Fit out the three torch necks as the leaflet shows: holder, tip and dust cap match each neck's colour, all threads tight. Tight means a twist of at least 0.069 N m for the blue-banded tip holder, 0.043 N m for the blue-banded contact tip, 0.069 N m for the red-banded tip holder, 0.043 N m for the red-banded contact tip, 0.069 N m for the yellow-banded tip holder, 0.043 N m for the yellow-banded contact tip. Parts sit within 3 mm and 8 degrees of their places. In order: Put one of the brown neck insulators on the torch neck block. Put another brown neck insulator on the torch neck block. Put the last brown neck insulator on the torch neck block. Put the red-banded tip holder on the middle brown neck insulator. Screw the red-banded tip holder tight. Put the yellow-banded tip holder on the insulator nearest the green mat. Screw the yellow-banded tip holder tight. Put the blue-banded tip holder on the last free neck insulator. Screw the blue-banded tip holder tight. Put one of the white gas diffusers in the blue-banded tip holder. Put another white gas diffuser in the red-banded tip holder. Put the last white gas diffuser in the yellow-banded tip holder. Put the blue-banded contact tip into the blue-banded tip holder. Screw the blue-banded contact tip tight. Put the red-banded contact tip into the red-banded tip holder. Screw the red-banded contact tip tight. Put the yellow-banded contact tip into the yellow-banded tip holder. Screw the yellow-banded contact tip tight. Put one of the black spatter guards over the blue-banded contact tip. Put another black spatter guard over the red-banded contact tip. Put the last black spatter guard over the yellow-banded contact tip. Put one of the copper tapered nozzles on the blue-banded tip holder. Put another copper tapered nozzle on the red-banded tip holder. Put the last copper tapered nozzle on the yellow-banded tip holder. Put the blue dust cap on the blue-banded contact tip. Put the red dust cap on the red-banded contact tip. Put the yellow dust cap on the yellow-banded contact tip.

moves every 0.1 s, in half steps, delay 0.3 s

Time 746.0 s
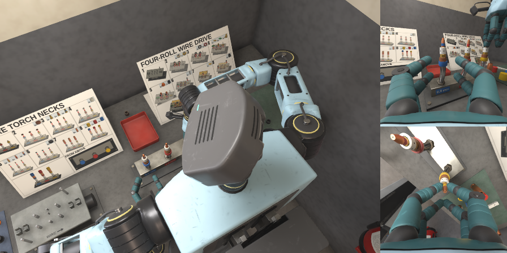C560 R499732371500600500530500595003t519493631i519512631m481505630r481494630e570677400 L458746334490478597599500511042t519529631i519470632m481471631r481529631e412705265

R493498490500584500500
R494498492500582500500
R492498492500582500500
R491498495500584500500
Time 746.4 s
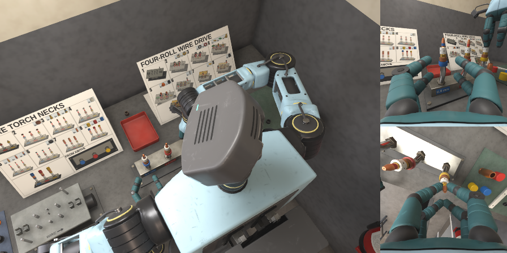C560 R498732369499600500574501567003t519493631i519512631m481505630r481494630e568679400 L458746334490478597599500511042t519529631i519470632m481471631r481529631e412705265

R489498496500584500500
R490498498500584500500
R491498500501584502500
R489498500501584502500
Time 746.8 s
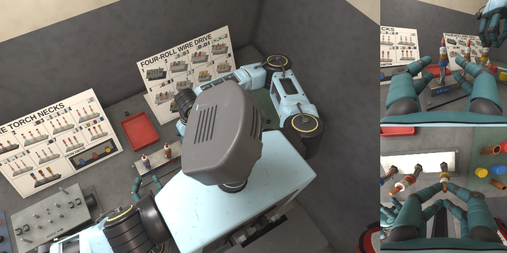C560 R496732368500600500595500532003t519493631i519512631m481505630r481494630e566681400 L458746334490478597599500511042t519529631i519470632m481471631r481529631e412705265

R490498502500584500500
R490498502500584500500
R491498504500584500500
R492498506500584500500
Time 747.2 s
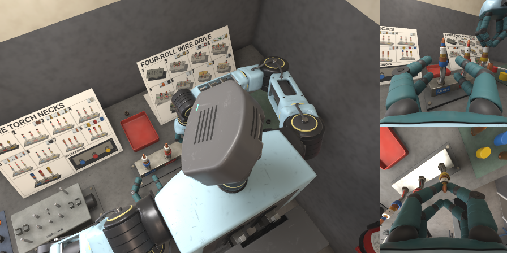C560 R494732369499600500599501486003t519493631i519512631m481505630r481494630e564683399 L458746334490478597599500511042t519529631i519470632m481471631r481529631e412705265

R492498508500582500500
R494498507500582500500
R495498509500582500500
R496498511500584500500
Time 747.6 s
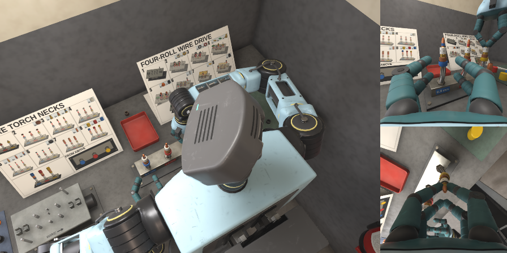C560 R492732370500600500582500443003t519493631i519512631m481505630r481494630e563685398 L458746334490478597599500511042t519529631i519470632m481471631r481529631e412705265

R499496512500584500500
R499496512500584500500
R500498511500584500500
R502498510502584499500
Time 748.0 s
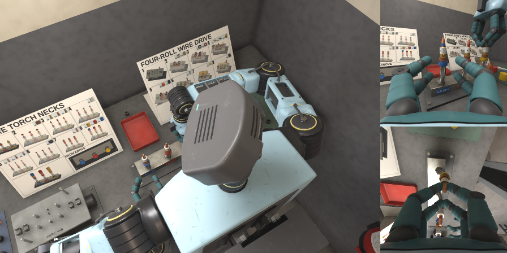C560 R491732371500600500548500412003t519493631i519512631m481505630r481494630e562686398 L458746334490478597599500511042t519529631i519470632m481471631r481529631e412705265

R503498512502584499500
R505498511500582500500
R507498510500582500500
R509498511500584500500
